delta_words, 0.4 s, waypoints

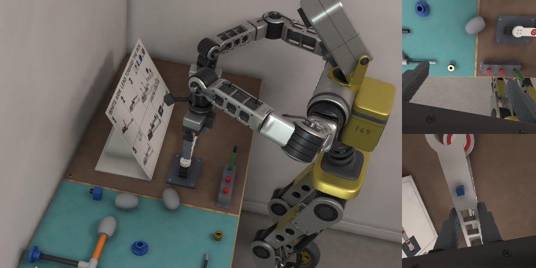R 138 1266 1565, 0 100 0, 99 0 -15, 26. L 95 1054 1103, 0 100 0, 38 0 92, 110. Base. Camera 2219, 7 68 73, 99 -10 0

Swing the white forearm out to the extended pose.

R up 1 near 2 cw 2 close 26 L right 22 down 17 near 17 tipaway 3 ccw 2 tipright 1 B500500500
